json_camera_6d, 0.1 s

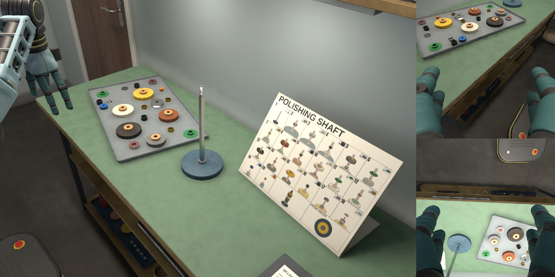R -409 -106 896, 0 80 60, -69 -43 58, 112, tips 19 -66 131, 19 66 131, -19 66 131, -19 -66 131. L -791 -225 1368, 86 47 21, -13 60 -79, 112, tips 19 66 131, 19 -66 131, -19 -66 131, -19 66 131. Base. Camera 812, 0 -80 -60
{"right": {"position": [-0.409, -0.106, 0.896], "rotation": [-0.721, 0.418, -0.552, -0.693, -0.432, 0.577], "gripper": 0.112, "thumb": [0.019, -0.066, 0.131], "index": [0.019, 0.066, 0.131], "middle": [-0.019, 0.066, 0.131], "ring": [-0.019, -0.066, 0.131]}, "left": {"position": [-0.791, -0.225, 1.368], "rotation": [0.494, -0.654, -0.573, -0.131, 0.595, -0.793], "gripper": 0.112, "thumb": [0.019, 0.066, 0.131], "index": [0.019, -0.066, 0.131], "middle": [-0.019, -0.066, 0.131], "ring": [-0.019, 0.066, 0.131]}, "base": [0.000, 0.000, 0.000]}

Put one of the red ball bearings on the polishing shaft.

{"right": {"position": [-0.404, -0.104, 0.897], "rotation": [-0.721, 0.416, -0.554, -0.692, -0.435, 0.576], "gripper": 0.112, "thumb": [0.019, -0.066, 0.131], "index": [0.019, 0.066, 0.131], "middle": [-0.019, 0.066, 0.131], "ring": [-0.019, -0.066, 0.131]}, "left": {"position": [-0.786, -0.224, 1.368], "rotation": [0.497, -0.652, -0.572, -0.132, 0.595, -0.793], "gripper": 0.112, "thumb": [0.019, 0.066, 0.131], "index": [0.019, -0.066, 0.131], "middle": [-0.019, -0.066, 0.131], "ring": [-0.019, 0.066, 0.131]}, "base": [0.030, -0.029, -0.083]}
